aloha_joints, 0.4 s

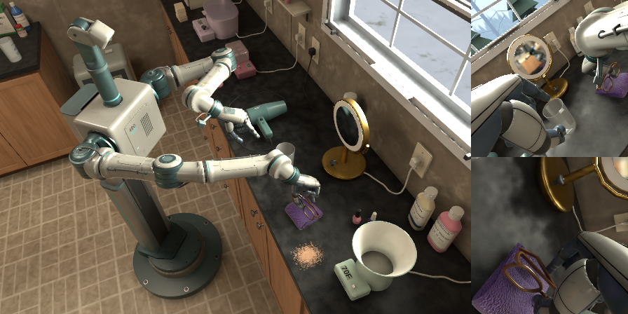R joints 92 -4 71 32 -71 -54 -9, 752 26 55, 28 -36 -89, 59 80 -14, 17, tips 15 19 122, 15 70 122, 7 32 70, -8 29 64, -17 31 56. L joints 91 49 106 132 -79 -135 148, 488 108 215, 25 -4 -97, -89 -41 -22, 18, tips 20 -34 122, 21 -98 121, 6 -36 87, -8 -31 78, -19 -32 71. Torso joints 792. Camera 915 -683 1135, -34 57 -75, 91 40 -11
[1.593, 0.854, 1.856, 2.304, -1.376, -2.357, 2.584, 0.19, 0.020, -0.034, 0.122, 0.021, -0.098, 0.121, 0.006, -0.036, 0.087, -0.008, -0.031, 0.078, -0.019, -0.032, 0.071, 1.611, -0.067, 1.233, 0.561, -1.244, -0.943, -0.162, 0.18, 0.015, 0.019, 0.122, 0.015, 0.070, 0.122, 0.007, 0.032, 0.070, -0.008, 0.029, 0.064, -0.017, 0.031, 0.056, 0.792]

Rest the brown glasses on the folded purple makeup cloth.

[1.594, 0.853, 1.855, 2.304, -1.375, -2.358, 2.585, 0.19, 0.020, -0.035, 0.122, 0.021, -0.098, 0.121, 0.006, -0.036, 0.087, -0.008, -0.031, 0.078, -0.018, -0.033, 0.071, 1.597, -0.079, 1.228, 0.540, -1.244, -0.933, -0.171, 0.01, 0.016, 0.030, 0.120, 0.016, 0.059, 0.121, 0.007, 0.032, 0.070, -0.008, 0.029, 0.062, -0.017, 0.031, 0.057, 0.792]
